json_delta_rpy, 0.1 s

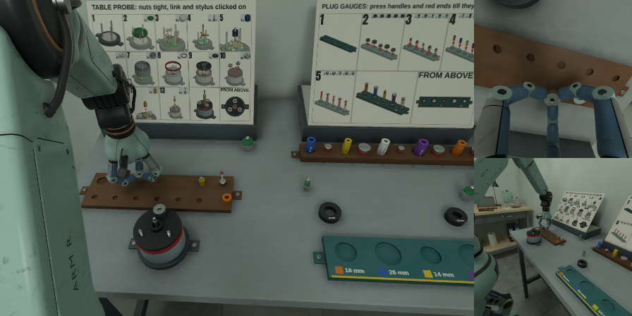R 485 144 916, 0 0 -100, 27 96 0, 19, tips 0 -18 131, 14 8 132, -16 8 132. Base. Camera 27 -127 1467, 69 6 -72, 6 -100 -2

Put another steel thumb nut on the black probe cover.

{"arm": {"position": {"x": -16.3, "y": -6.8, "z": 14.3}, "rotation": {"roll": 0.1, "pitch": -0.2, "yaw": -1.2}, "grip": 0.03}}
